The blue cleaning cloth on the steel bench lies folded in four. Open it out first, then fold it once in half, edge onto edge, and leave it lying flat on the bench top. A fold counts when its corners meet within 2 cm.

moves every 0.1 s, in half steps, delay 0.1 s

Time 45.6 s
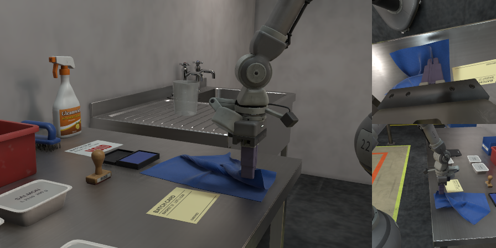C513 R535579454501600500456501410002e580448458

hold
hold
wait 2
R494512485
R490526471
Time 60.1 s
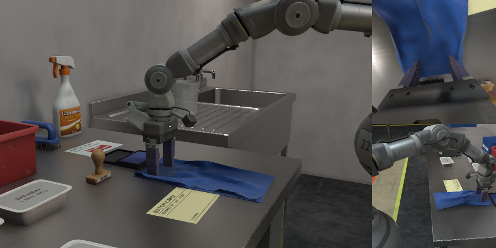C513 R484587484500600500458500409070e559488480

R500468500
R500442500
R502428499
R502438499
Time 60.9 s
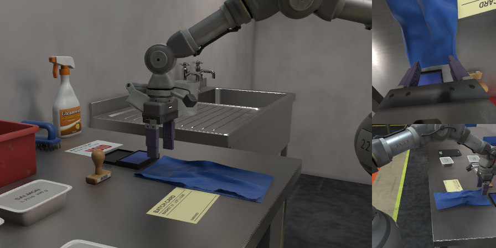C513 R484575484500600500458500409070e560478480

hold
R527496482500500500481e508472477
R553492463500500500462e523440459
R575490446
R582488442500502500460
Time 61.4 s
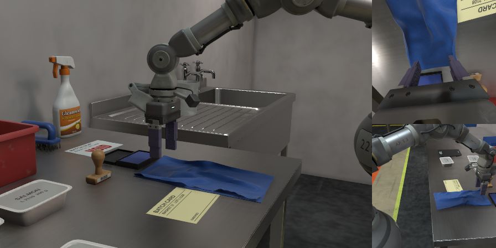C513 R487574482500600500458500409070e562475477

R580490443500502500460
R577490445499502498474
R558492457
R534494476
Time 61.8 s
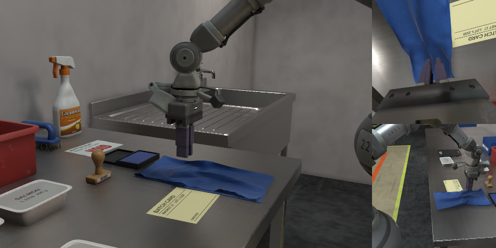C513 R501573472499600500457499410012e568462469

R515498489
hold
hold
R500500500
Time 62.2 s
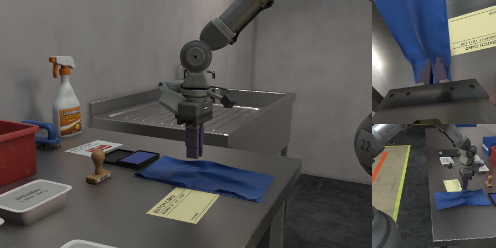C513 R505572469500600500457500410012e570459467

hold
hold
R496522500513500495496
R491546501524500489500
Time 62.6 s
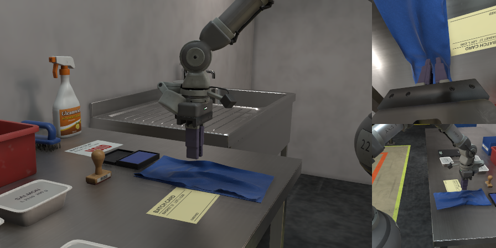C513 R505572469500600500457500410012e570459467

R490566499524500489500
R493568500
R497554502
R498540501
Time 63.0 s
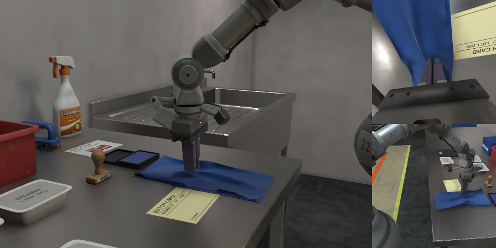C513 R504581469506599511457512411007e567470461

R500522500
R502510499500500500497
hold
R502500499500500500508
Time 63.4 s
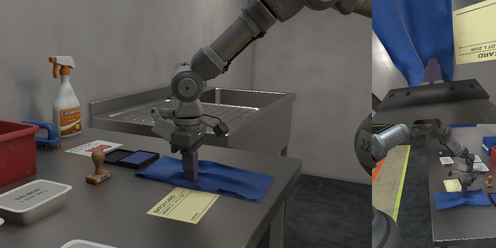C513 R503586469506599511457513411000e566474461

R500500500
hold
hold
hold
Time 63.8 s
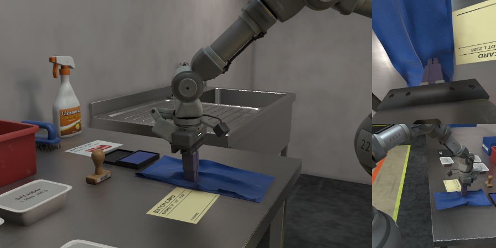C513 R503586469506599511457513411006e566474461

hold
hold
R502502503497500502509
R504502507491500505517
R506502510490500506500
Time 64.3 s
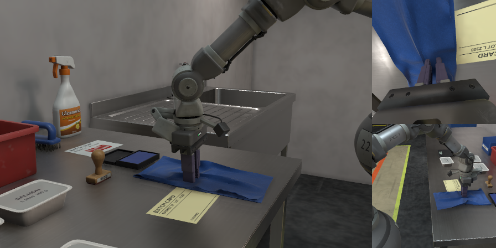C513 R504586469505599510457512410022e566474461

R507502512491500505509
R507502512495500503500
R507502512496500500509
R505502513496500500500
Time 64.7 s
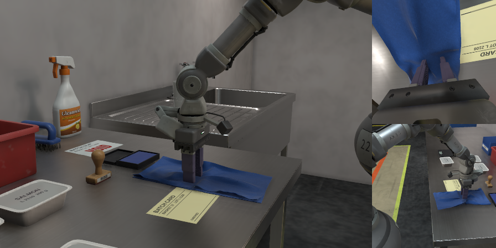C513 R505586471502600506457506410040e566471465

R505502513497502502508
R505502513
R507502512498500501509
R507502512
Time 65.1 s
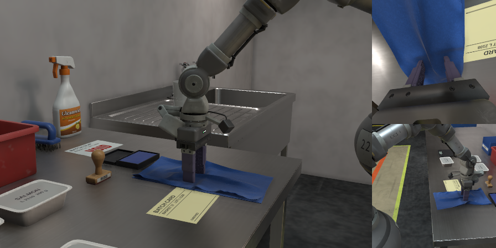C513 R505586473501600503456504410057e565469467

R507502512500500500508
R507500512500500500500
R506502510500500500509
R505502513
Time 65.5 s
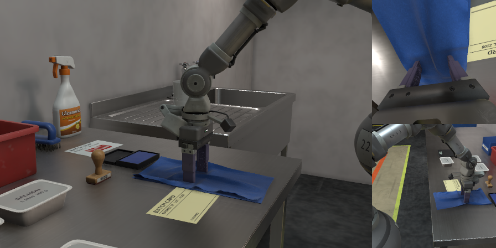C513 R506586475501600503457503410074e565468469

R505502513500500500508
R508500514
R507500512500500500509
R507500512
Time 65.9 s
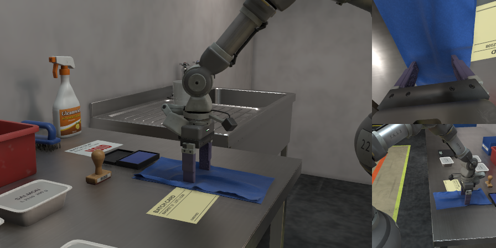C513 R507586477501600502457502410092e565467470

R504502511
R505502509
hold
hold
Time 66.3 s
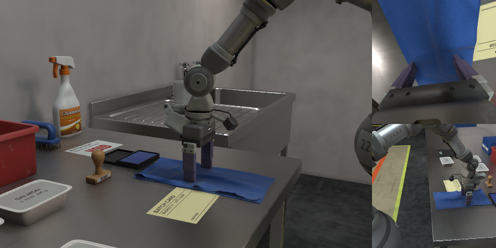C513 R508586478501600502457502410092e565466471

R501500502
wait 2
R500484500
R500468500
R500446500498500501500
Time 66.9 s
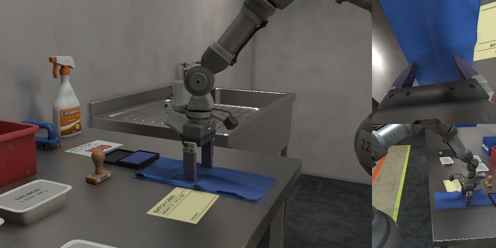C513 R508585478501600502457502410092e566466471

R500438500497500502500
R500450500
R500468500
hold
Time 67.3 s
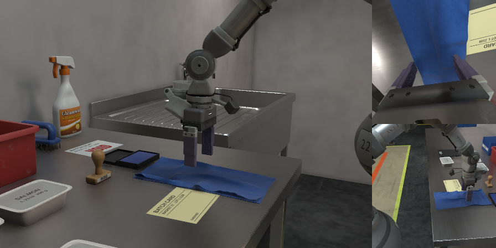C513 R508576478500600500457500410092e568459472

hold
hold
R495490487500516500496
R491484473500532500492
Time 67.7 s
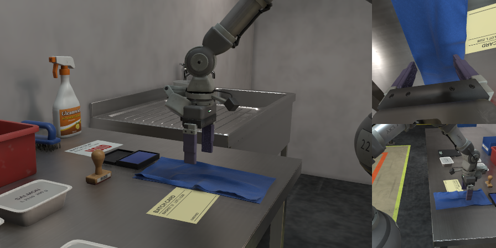C513 R508575478500600500457500410092e569458472

R486478460500544500500
R484478456500548500488
R484478456500548500500
R485478458500548500496
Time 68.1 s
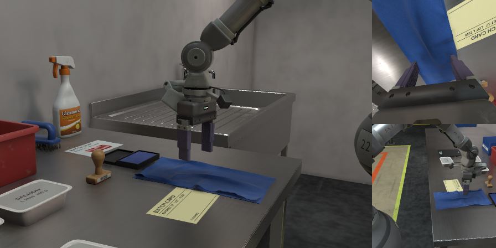C513 R506572472500600500436500423080e570458468

R485480458500548500500
R484480456500548500496
R483484454500548500500
R483486454500548500496
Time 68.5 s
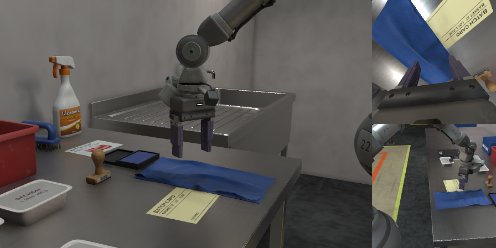C513 R503569465500600500417500444072e571460462

R483492454500548500500
R484494456500548500497
R483496454500548500500
R485496453500546500496
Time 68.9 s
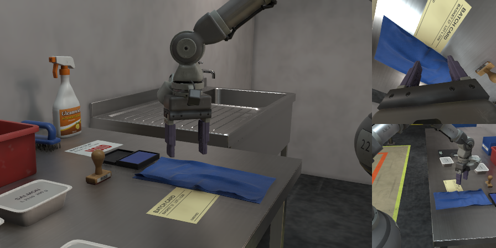C513 R500567457500600500405500470065e572463456

R484496452500546500500
R484496452501548502496
R485498453500548500500
R483496454500548500497
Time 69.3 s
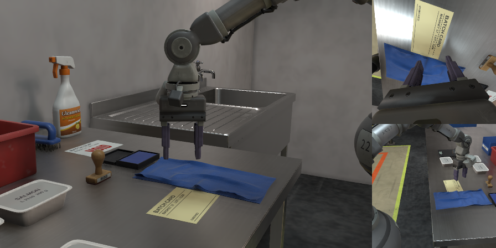C513 R498566449500600500400500498057e572468452

R483498454500548500500
R482496453500548500496
R484498452500548500500
R486496455500544500500
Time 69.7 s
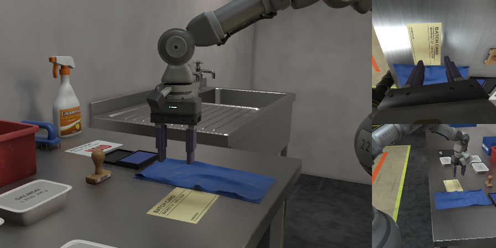C513 R495566441501600500403500526050e572473448

R490498467498532501500
R495498482499518503500
hold
R499498498500502500500
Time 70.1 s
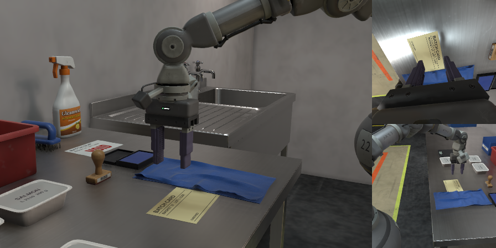C513 R493566436500600500410500543050e572478446

hold
R500500500
hold
hold
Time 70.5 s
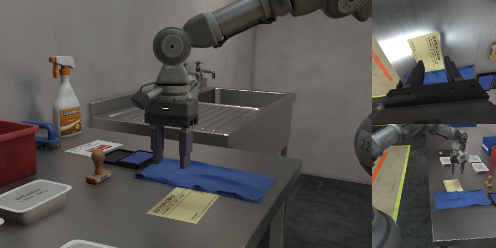C513 R493566436500600500410500543050e572478446

hold
hold
hold
hold
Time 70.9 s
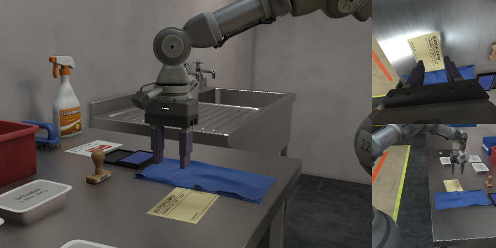C513 R493566436500600500410500543050e572478446

hold
hold
hold
hold
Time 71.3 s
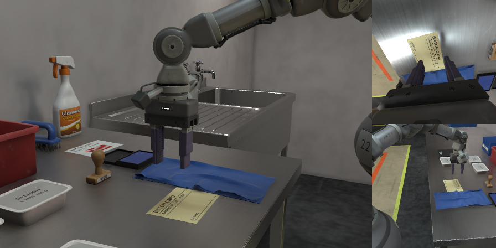C513 R493566436500600500410500543050e572478446

done
